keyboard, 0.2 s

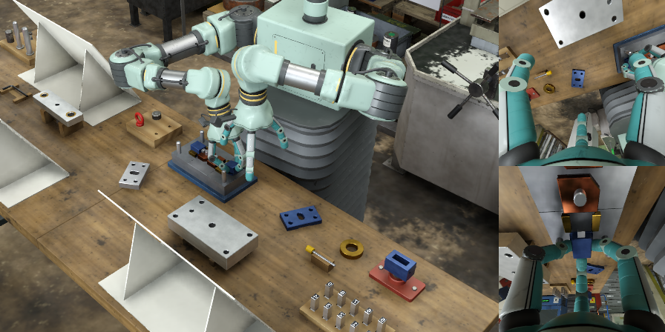R -32 1162 1437, 23 95 -20, 95 -17 26, 23, tips 0 -22 146, 20 11 146, -12 7 144. L 14 993 1276, 0 100 0, -82 0 57, 142, tips 0 82 147, 71 -41 147, -71 -41 147. Camera 1243, 0 63 78, 100 -1 0

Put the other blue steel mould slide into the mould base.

R> f3 s1 i1 x15
